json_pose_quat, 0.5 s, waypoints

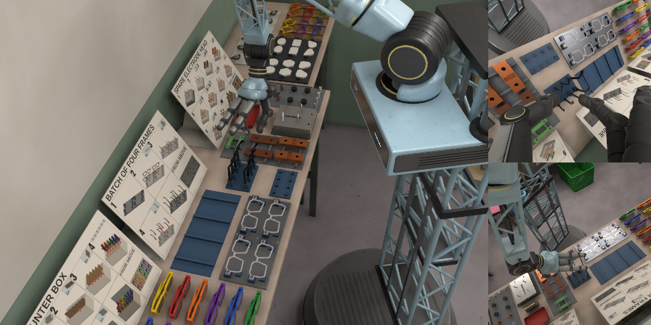R 439 -308 216, 17 43 -88, 78 49 39, 34, tips 0 -30 176, 30 120 161, 0 27 178, -30 123 159. Camera 528 1028 1390, -2 -71 -71, -99 10 -7
{"arm": {"position": [0.439, -0.308, 0.216], "rotation": [0.024, -0.445, -0.862, -0.240], "gripper": 0.034, "thumb": [0.000, -0.030, 0.176], "index": [0.030, 0.120, 0.161], "middle": [0.000, 0.027, 0.178], "ring": [-0.030, 0.123, 0.159]}}

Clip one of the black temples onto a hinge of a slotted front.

{"arm": {"position": [0.431, -0.351, 0.204], "rotation": [0.126, -0.631, -0.687, -0.337], "gripper": 0.023, "thumb": [0.000, -0.025, 0.175], "index": [0.030, 0.124, 0.157], "middle": [0.000, 0.023, 0.178], "ring": [-0.030, 0.126, 0.156]}}
